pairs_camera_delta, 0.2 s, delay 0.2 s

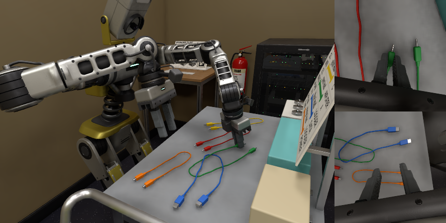R 0 46 605, 28 94 21, -51 33 -79, 36. L 265 117 848, 29 85 43, 34 33 -88, 11. Base. Camera 1292, -3 -93 -37

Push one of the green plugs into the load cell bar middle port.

R: rotation rx=+0.0 ry=+0.1 rz=+0.0 | L: position x=+0 y=-6 z=-2 grip=-11 | base forward=+0 left=+0 turn_left=+0.0
